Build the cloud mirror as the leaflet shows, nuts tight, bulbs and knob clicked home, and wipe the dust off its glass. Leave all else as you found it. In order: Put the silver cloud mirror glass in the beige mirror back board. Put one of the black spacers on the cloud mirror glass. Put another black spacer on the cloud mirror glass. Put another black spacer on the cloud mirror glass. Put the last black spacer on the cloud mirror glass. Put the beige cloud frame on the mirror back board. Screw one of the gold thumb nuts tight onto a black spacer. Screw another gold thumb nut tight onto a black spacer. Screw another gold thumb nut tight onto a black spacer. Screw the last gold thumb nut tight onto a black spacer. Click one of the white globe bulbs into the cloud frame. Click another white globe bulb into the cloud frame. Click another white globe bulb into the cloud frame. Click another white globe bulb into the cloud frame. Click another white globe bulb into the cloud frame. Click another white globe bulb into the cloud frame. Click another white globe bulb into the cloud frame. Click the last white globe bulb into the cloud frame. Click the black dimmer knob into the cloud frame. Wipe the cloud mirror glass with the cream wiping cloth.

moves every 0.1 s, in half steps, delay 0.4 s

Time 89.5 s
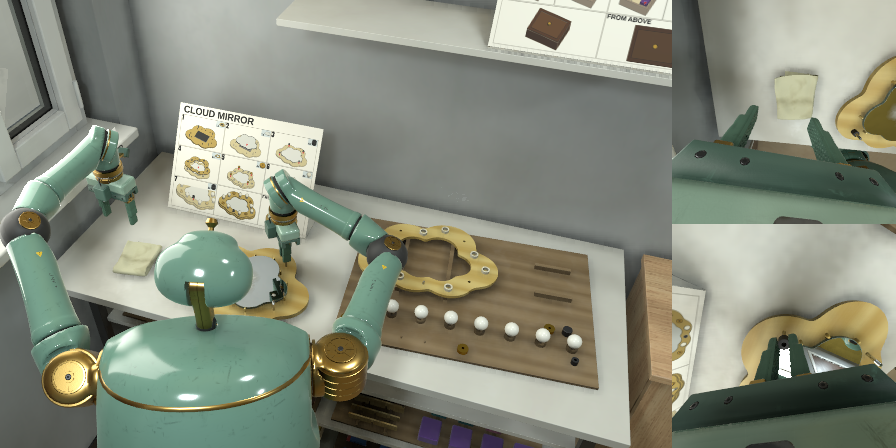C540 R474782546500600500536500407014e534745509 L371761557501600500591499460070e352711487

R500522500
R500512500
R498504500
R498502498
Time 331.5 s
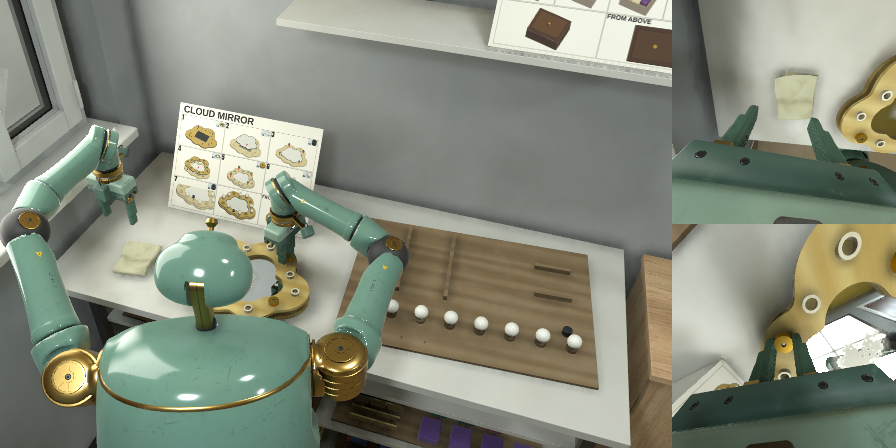C540 R475783546500600500438500422023e535745509 L371761557501600500591499460070e352711487

hold
hold
hold
R500500498500498500515
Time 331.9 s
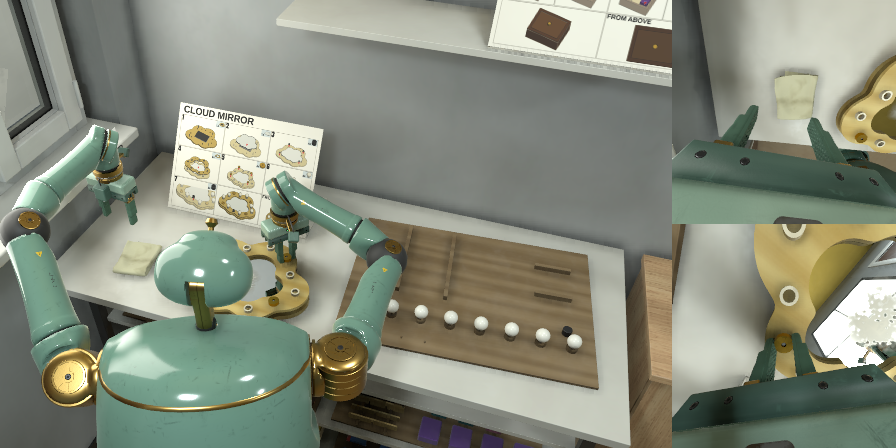C540 R475783546500600500413500450023e534748509 L371761557501600500591499460070e352711487

R500500498500498500510
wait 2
R502498498500488500500
R502498498500468500500
R500498498500442500500
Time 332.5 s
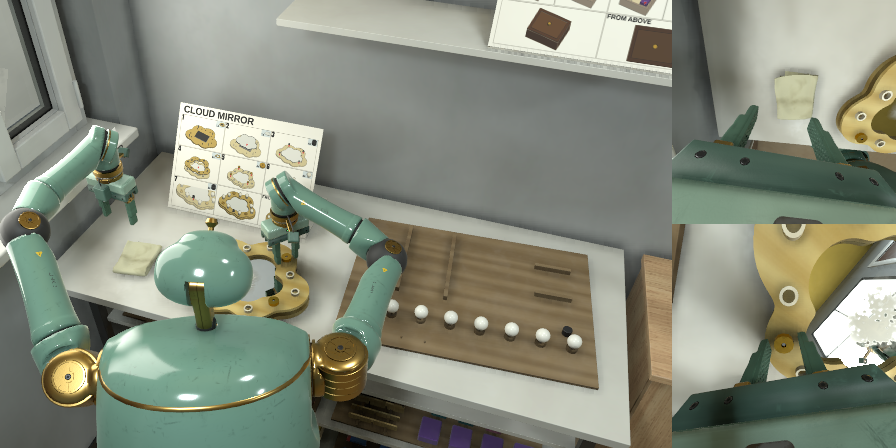C540 R475784546500600500414500450038e534748509 L371761557501600500591499460070e352711487

R500498500500416500500
R500498500500400500500
R500498498500396500500
R500498498500396500500
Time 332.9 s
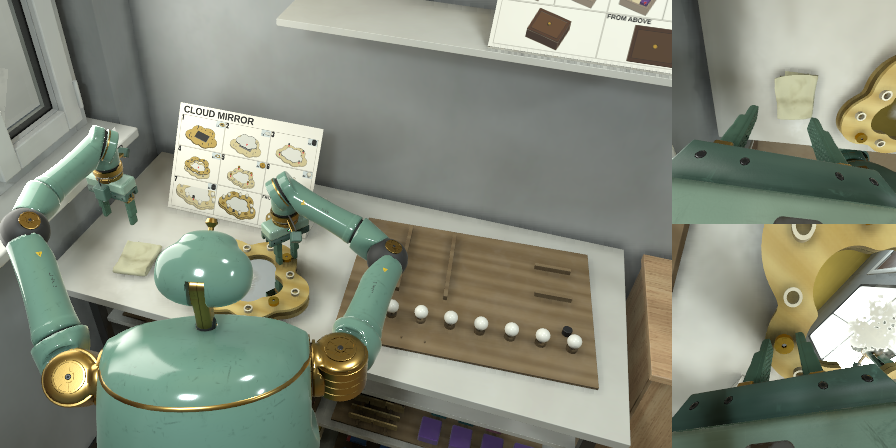C540 R475784545500600500420500440033e535747509 L371761557501600500591499460070e352711487

R500498498500396500500
R500498500500398500500
R500498498500396500500
R500498498500396502500
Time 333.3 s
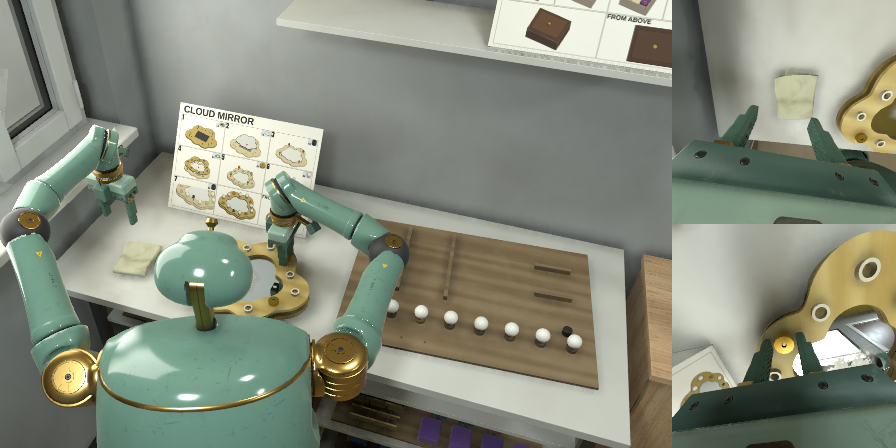C540 R475784546500600499478500402033e535742509 L371761557501600500591499460070e352711487

R500498498500398502500
R500498498500398500500
R500498500500396500500
R500498500500396500500
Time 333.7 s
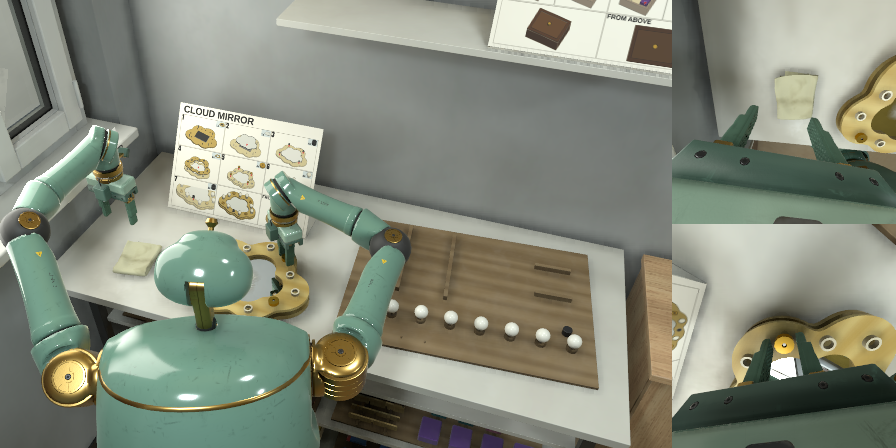C540 R475784546501600500554499416033e535738508 L371761557501600500591499460070e352711487

R500498498500396500500
R500498498500396500500
R502498498500396502500
R502498498500396502500
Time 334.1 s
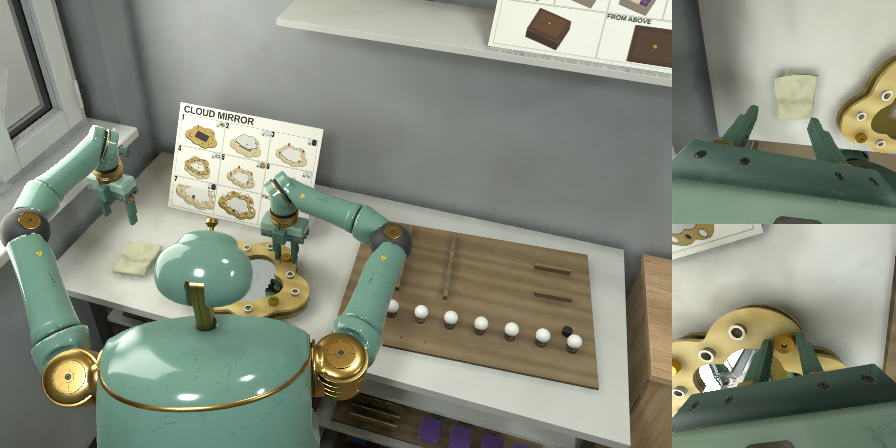C540 R475784546500600499598499479033e536734507 L371761557501600500591499460070e352711487

R500498498500398500500
R500498498500398500500
R500498500500396500500
R500498500500396500500
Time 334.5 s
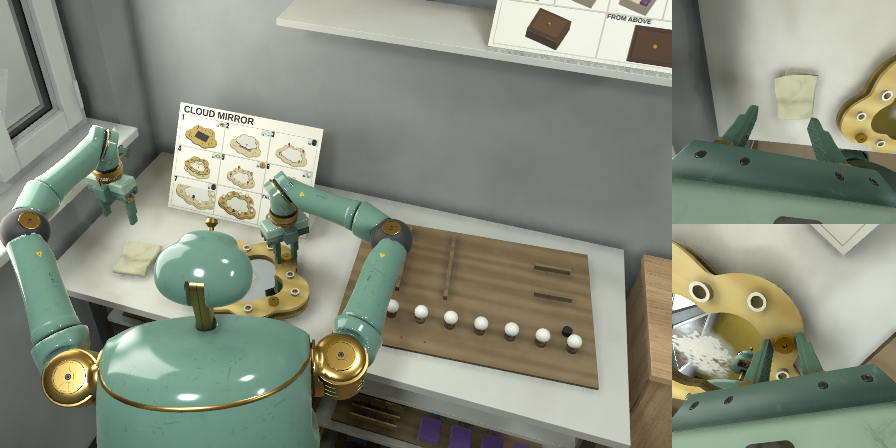C540 R475784546500600500583500555033e536731507 L371761557501600500591499460070e352711487

R500500498500396500500
R500498498500396500500
R502498500500396500500
R500498500498396500500
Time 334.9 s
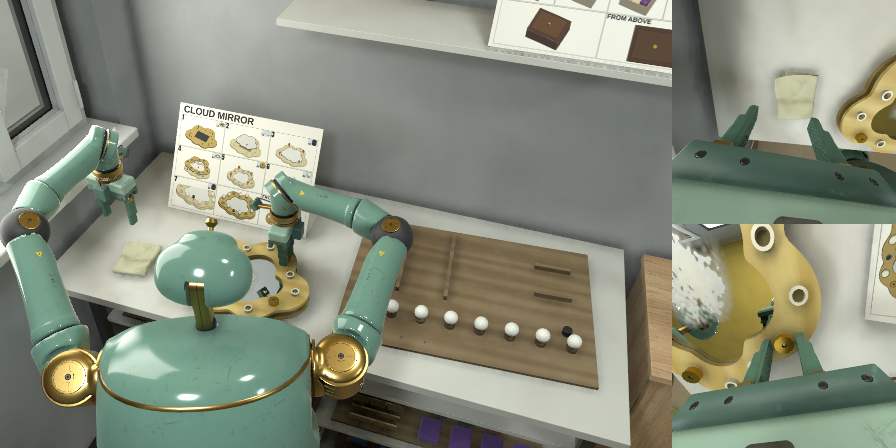C540 R475783546500600500520500598033e535728506 L371761557501600500591499460070e352711487

R500498498498396500500
R500498498500398500500
R500498498500396500500
R500498498500408500500
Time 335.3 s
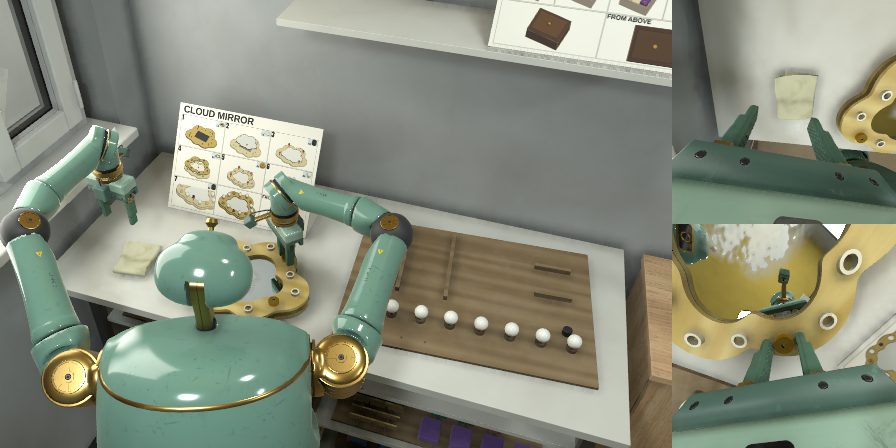C540 R475784546500600500436500577033e535725505 L371761557501600500591499460070e352711487

R500498498500430500500
R500498500500456500500
R500498500500480500500
hold
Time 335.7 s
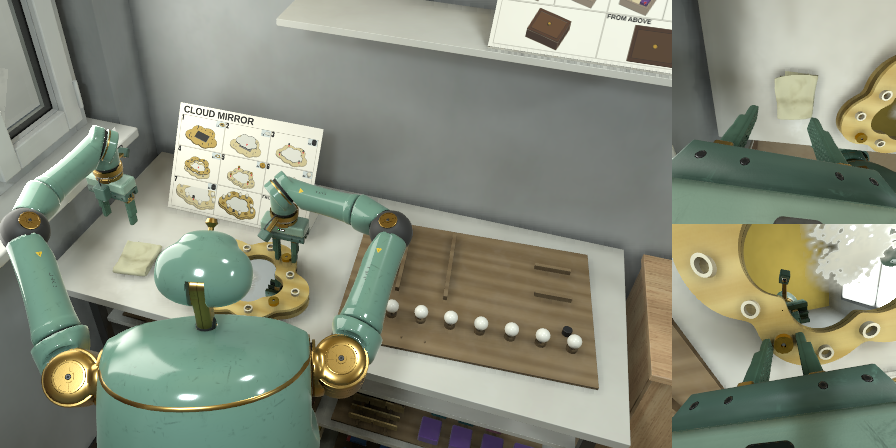C540 R475783545500600500400500510033e534723505 L371761557501600500591499460070e352711487

hold
R500500498500500500495
hold
hold
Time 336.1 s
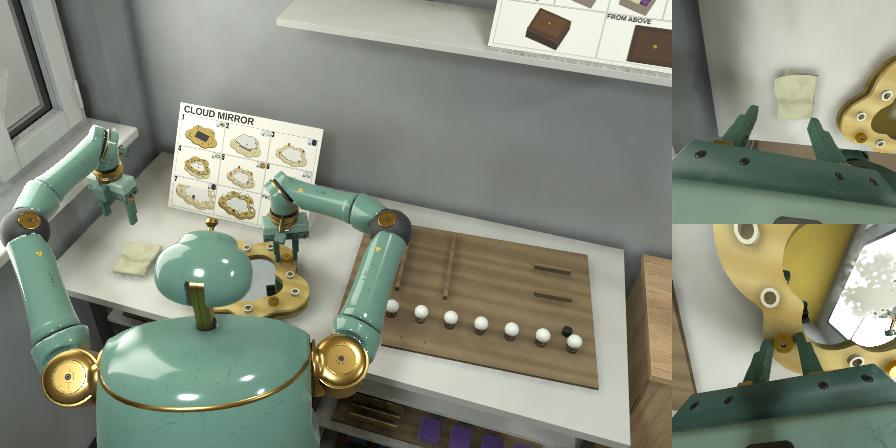C540 R475783546500600500402500482033e534723505 L371761557501600500591499460070e352711487

hold
R500498498500502500472
hold
R500498498
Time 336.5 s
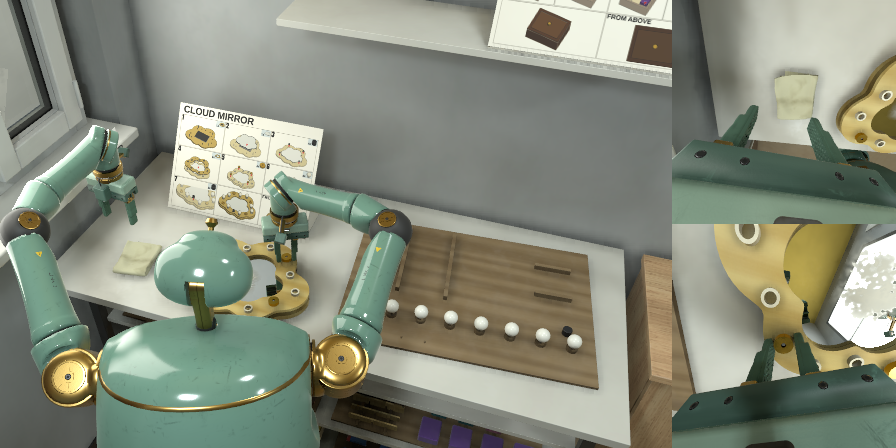C540 R475784546500600500402500482028e534723505 L371761557501600500591499460070e352711487

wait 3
R500498498500510500500
R500498498500532500500
R500498498500560500500
R500498498500584500500
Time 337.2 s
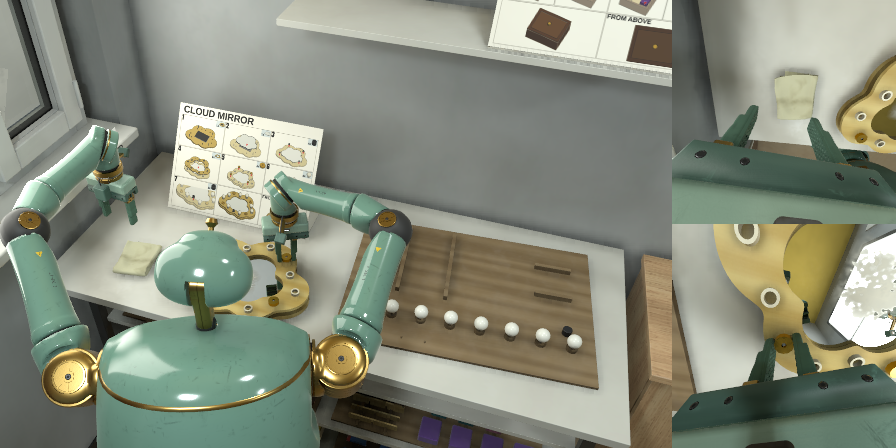C540 R475784546500600500402500482025e534723505 L371761557501600500591499460070e352711487

R500498498500598500500
R500498498502604500500
R500498498502604500500e504516504
R500498498500604500500
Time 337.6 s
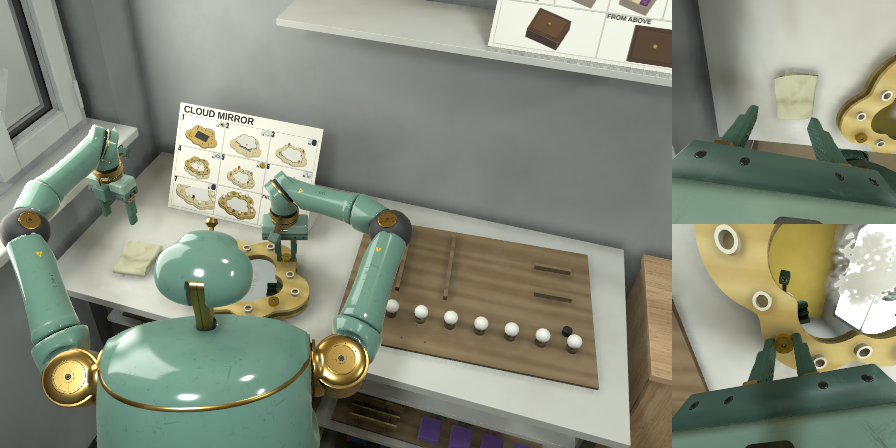C540 R475784546500600500400500507025e534723505 L371761557501600500591499460070e352711487

R500498498500604500500
R500498498500604500500
R500498498500604500500
R500498498500604500500
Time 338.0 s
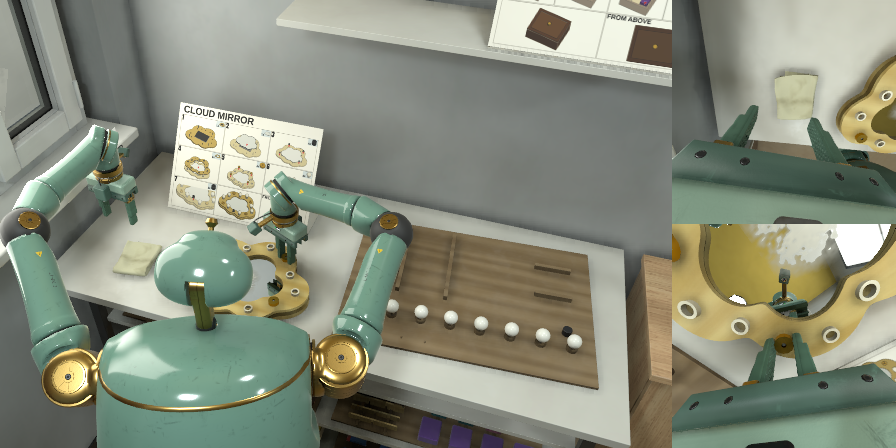C540 R475784546501600500433500574025e535726505 L371761557501600500591499460070e352711487

R500496498502604500500
R500496498502604500500
R500496500500604500500
R500496500500604500500
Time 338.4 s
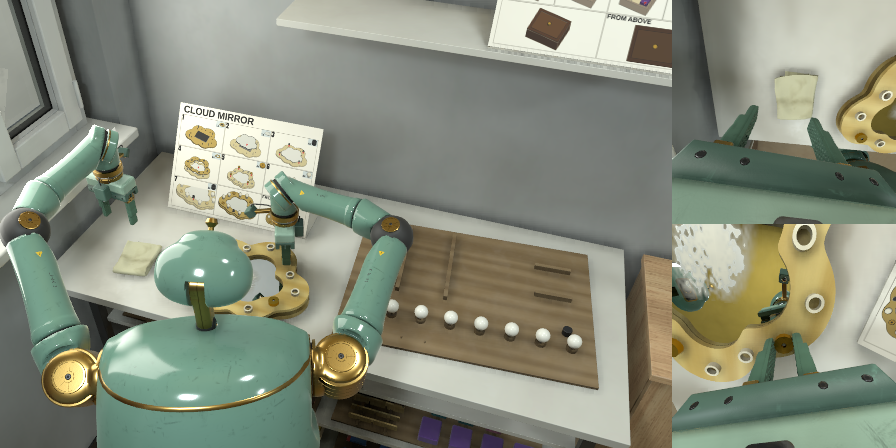C540 R475784546500600500516500599025e536729506 L371761557501600500591499460070e352711487

R500496500502604500500
R500496498502604500500
R500496498500604500500
R500496498500602500500
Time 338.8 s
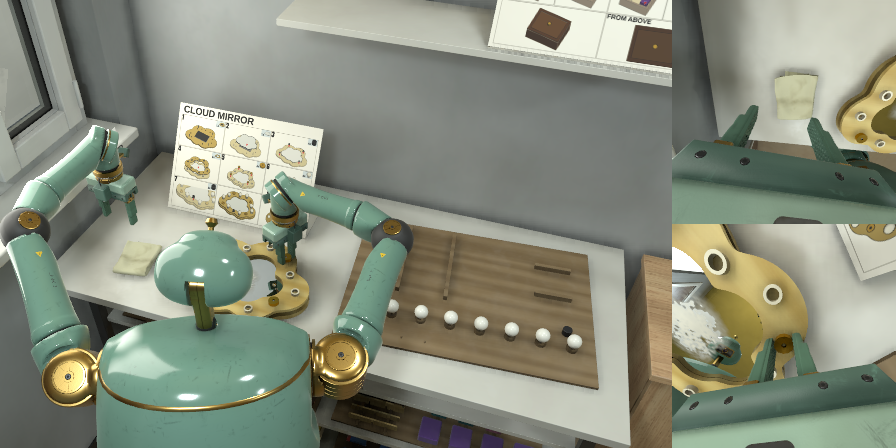C540 R475784546500600499575500566025e536731507 L371761557501600500592499460070e352711487

R500496498500602498500
R500496498500604498500
R500498498500606500500
R500498498502606500500
